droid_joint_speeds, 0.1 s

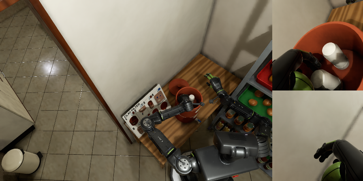R joints 32 43 -40 108 -20 -36 70, 621 -194 318, 81 13 -58, 57 9 82, 55, tips 15 12 125, 24 82 126, 6 82 125, -10 40 66, -21 39 60. L joints 88 29 -89 111 53 -78 74, 486 28 278, -1 -1 -100, -98 22 0, 55, tips 15 -12 125, 24 -82 125, 7 -82 125, -10 -40 66, -22 -39 59. Torso joints 467. Base. Camera -49 363 1645, 48 1 -88, -21 -97 -13

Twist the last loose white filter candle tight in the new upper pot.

[0.00, -0.01, -0.01, 0.01, 0.00, -0.01, -0.01, 0.42, 0.000, 0.000, 0.000, 0.000, 0.000, 0.000, 0.000, 0.000, 0.000, 0.000, 0.000, 0.000, 0.000, 0.000, 0.000, -0.04, -0.30, 0.07, -0.19, -0.02, -0.69, 0.87, 0.57, 0.005, -0.127, 0.000, 0.000, 0.119, 0.000, 0.000, 0.118, 0.000, 0.000, 0.000, 0.000, 0.000, 0.000, 0.000, 0.000, 0.000, 0.000, 0.00]
